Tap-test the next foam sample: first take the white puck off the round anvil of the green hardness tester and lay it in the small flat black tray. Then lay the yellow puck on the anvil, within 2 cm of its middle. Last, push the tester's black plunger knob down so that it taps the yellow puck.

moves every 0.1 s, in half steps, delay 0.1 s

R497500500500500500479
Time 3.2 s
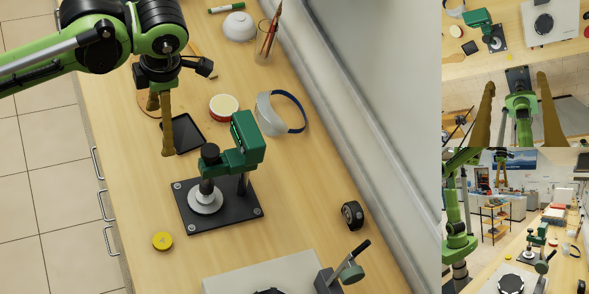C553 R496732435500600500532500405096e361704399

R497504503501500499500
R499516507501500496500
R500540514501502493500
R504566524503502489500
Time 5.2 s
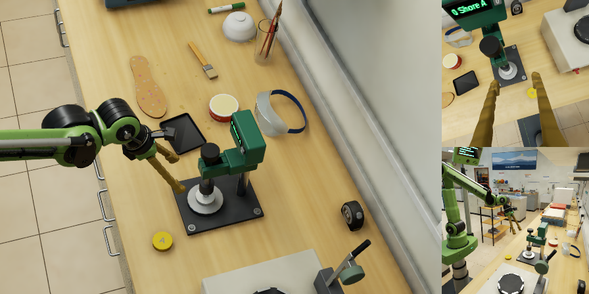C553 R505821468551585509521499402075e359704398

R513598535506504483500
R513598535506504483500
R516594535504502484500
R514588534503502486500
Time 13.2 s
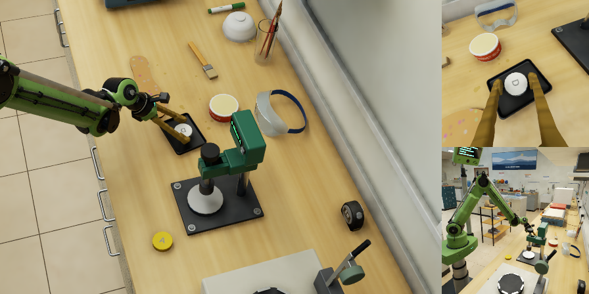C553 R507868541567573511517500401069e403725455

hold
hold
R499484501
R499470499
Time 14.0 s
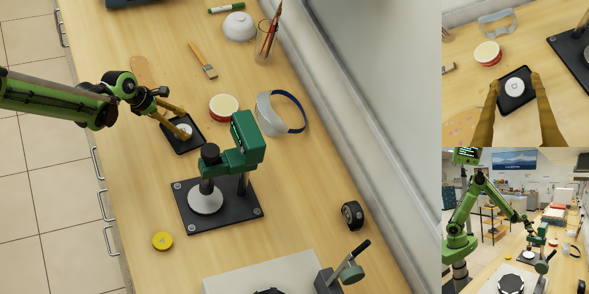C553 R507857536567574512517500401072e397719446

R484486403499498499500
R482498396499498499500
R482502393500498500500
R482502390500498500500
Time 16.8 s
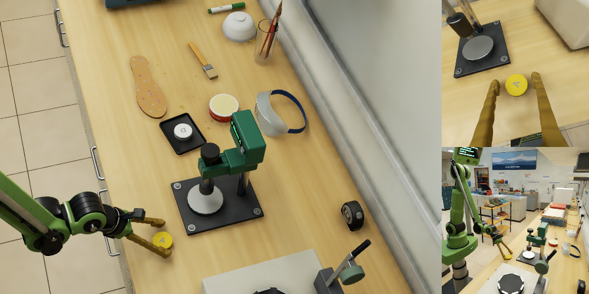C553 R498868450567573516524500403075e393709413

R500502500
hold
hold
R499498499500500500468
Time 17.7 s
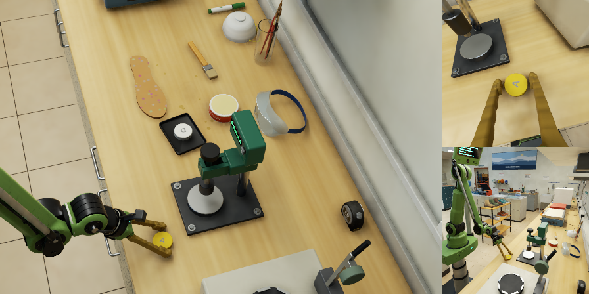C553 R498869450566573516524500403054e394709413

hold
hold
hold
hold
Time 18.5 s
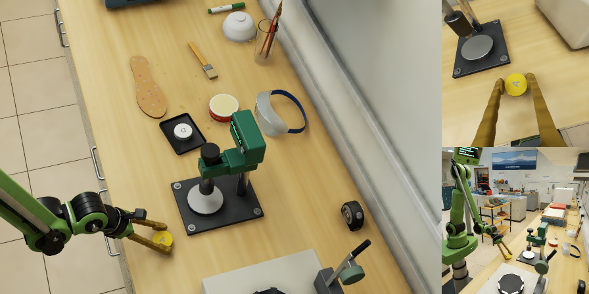C553 R498866450566573516524500403052e388708411

R510454547501500499500
R519470575
R523486593
R524496596
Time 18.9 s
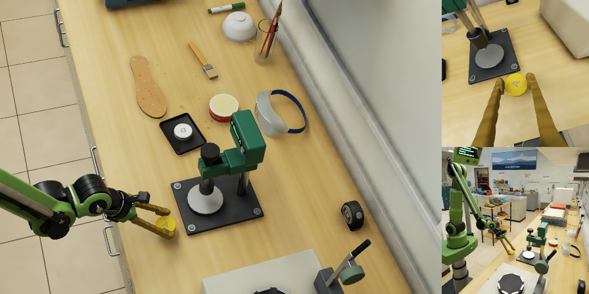C553 R502859462566573515523500403052e384707412

R518498579
R513498555
R507498530
hold
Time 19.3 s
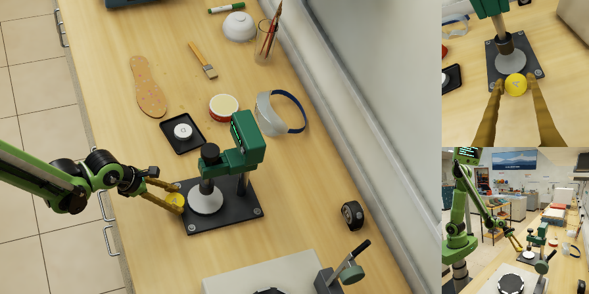C553 R505859477566573516523500403052e389708418

hold
R497496500
hold
R501498501
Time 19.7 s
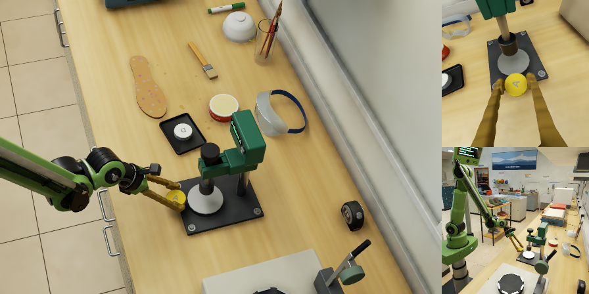C553 R505859477566573516524500403052e389709418

R510498501
R524498504
R541498510
R552498512
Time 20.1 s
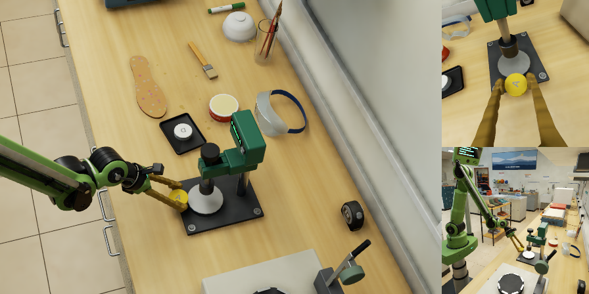C553 R509859478566573516524500403052e392710419

R561498515
R557498514
R548502511
R534504508
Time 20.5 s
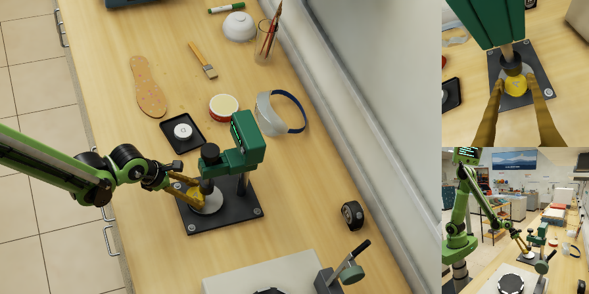C553 R521860481566573516524500403052e399712422

R520508505
R506508503
hold
hold
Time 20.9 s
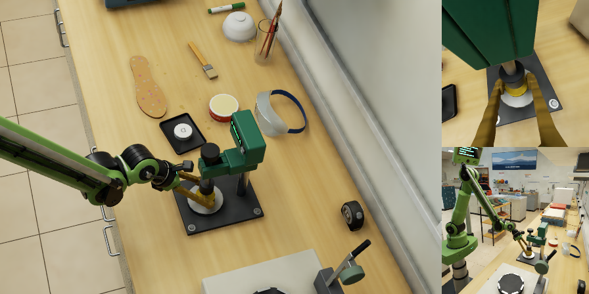C553 R525861482566573516524500403052e402713424

hold
R499498499500500500518
hold
hold
hold
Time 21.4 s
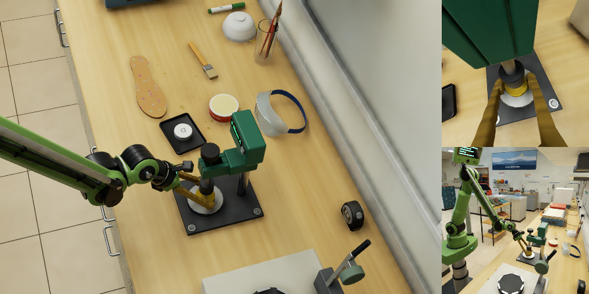C553 R525862482566573516524500403060e402714424

hold
hold
R497496500
R486490497
R472482495
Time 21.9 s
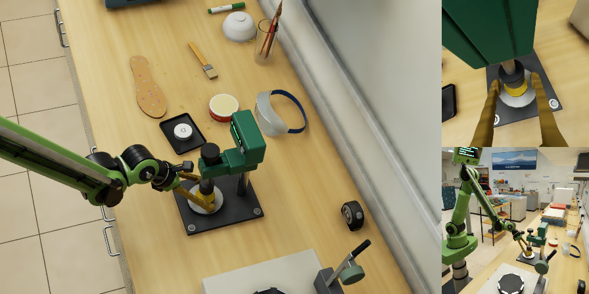C553 R525861482566573516524500403070e402713424

R449468489
R436460485
R442464485
R459474490
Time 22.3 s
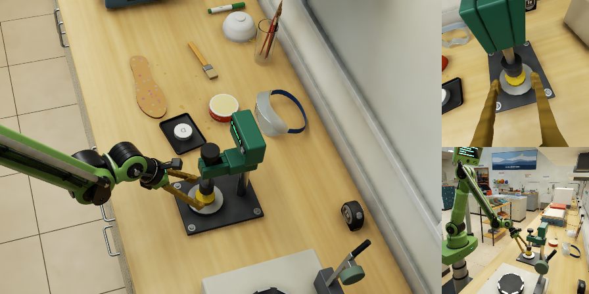C553 R515855479566573516524500403070e390709417

R480488497
hold
hold
hold
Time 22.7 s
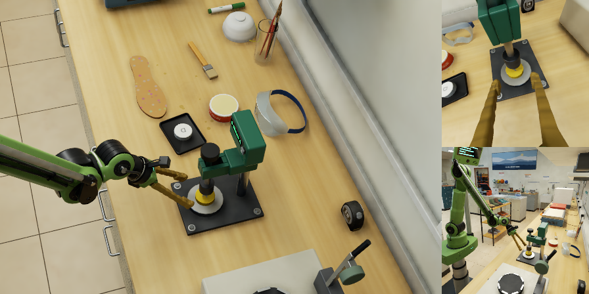C553 R511853479566573516524500403070e387708416

R497484497500500500460
R496466499500500500460
R496440499500500500460
R494416500
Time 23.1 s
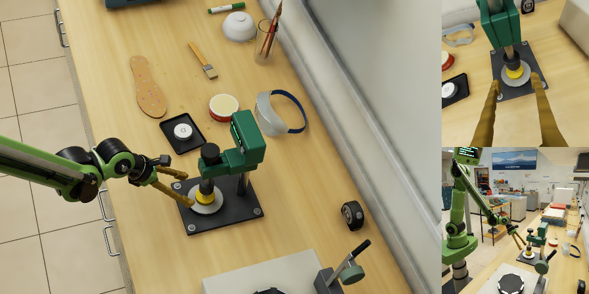C553 R511849479566573516524500403068e381706412

R493398499501500499460
R491390497501500499460
R493388499501500499460
R494388497500500497461
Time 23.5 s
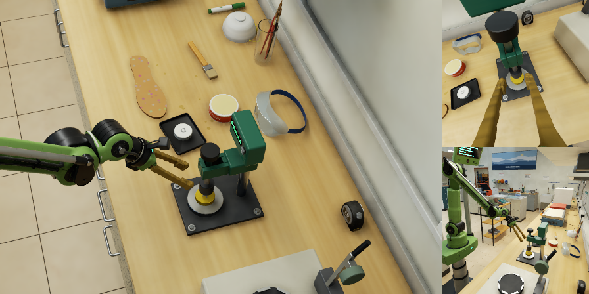C553 R510828478565574516524500403035e365704401

R496388499
R500394500
R518416504
R537444508
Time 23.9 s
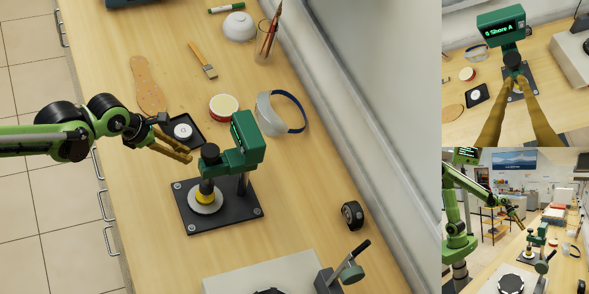C553 R510809478565574516524500403003e355704395

R554476514
R558498515
R550506512
R535506507
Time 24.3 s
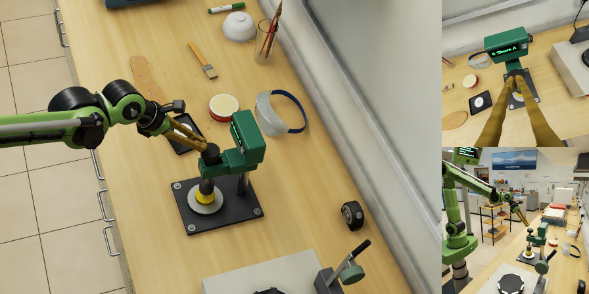C553 R521803481566574516524500403000e363704400

R517502503
hold
hold
hold
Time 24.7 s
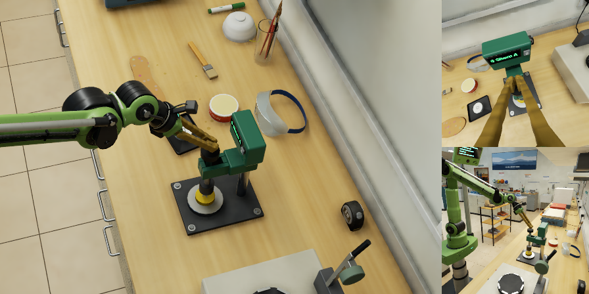C553 R525804482566573516524500403000e365704402

hold
hold
R496500499
R496506499
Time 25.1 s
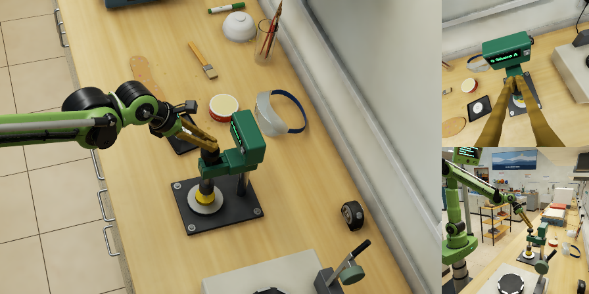C553 R525804482566573516524500403000e365704402

R497514500
R497522500
R497524500
R497524500
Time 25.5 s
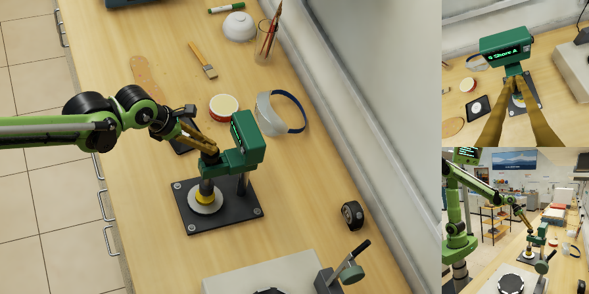C553 R525808482566573516524500403000e367704403

R497518500
R497512500
hold
R497512500
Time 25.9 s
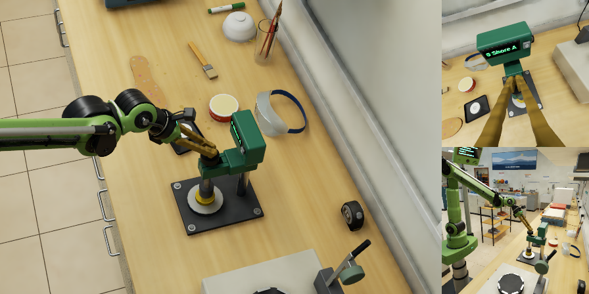C553 R525810482567572516524500403000e368704403

hold
hold
R497510500
R497508500
R497506500
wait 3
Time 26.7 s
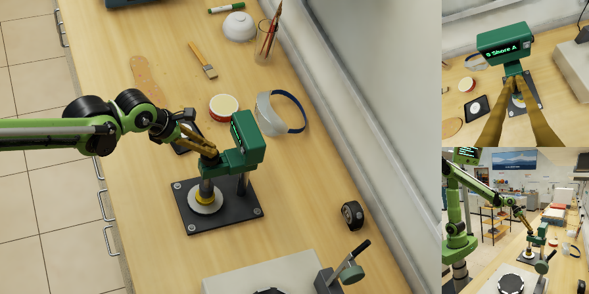C553 R525810482567573516524500403000e368704403

hold
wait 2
R497496500500500503540
R497480500500500503540
R493452499500500500540
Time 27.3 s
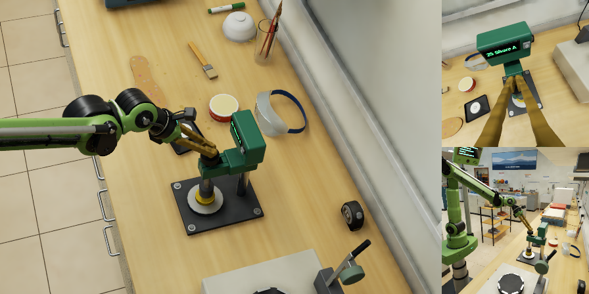C553 R525808482566573516524500403000e367704403

R484432496500500500540
R463432492500500500540
R440442486500500500540
R425452482501500499540
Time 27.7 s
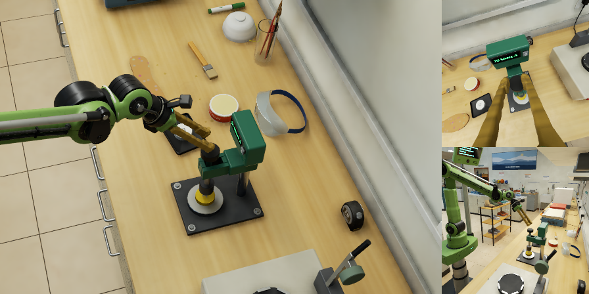C553 R518796480566574516524500403037e357704396

R422460482501500499539
R440472486
R462482493
R483490497
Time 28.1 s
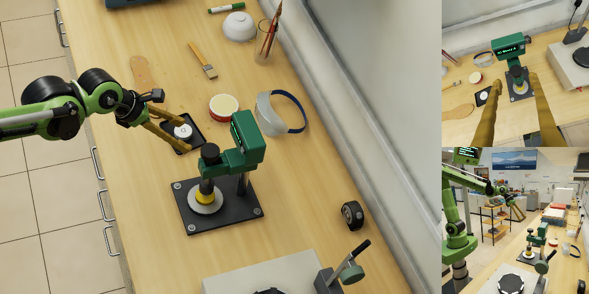C553 R506790477566573516524500403073e345706388

hold
hold
hold
hold
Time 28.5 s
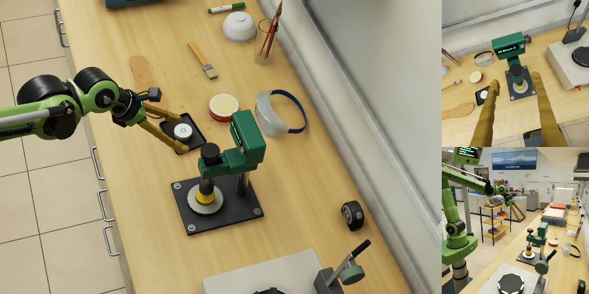C553 R505790477566573516524500403076e344706388

hold
hold
hold
hold
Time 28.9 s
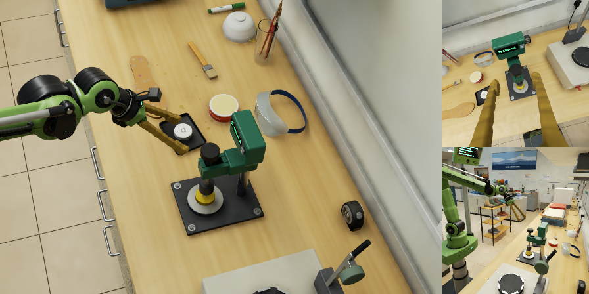C553 R505790477566573516524500403076e344706388

hold
hold
hold
hold
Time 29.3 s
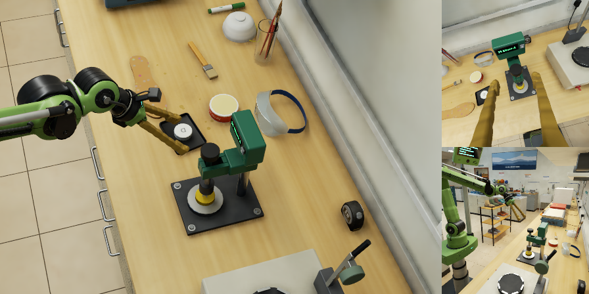C553 R505790477566573516524500403076e344706388

done
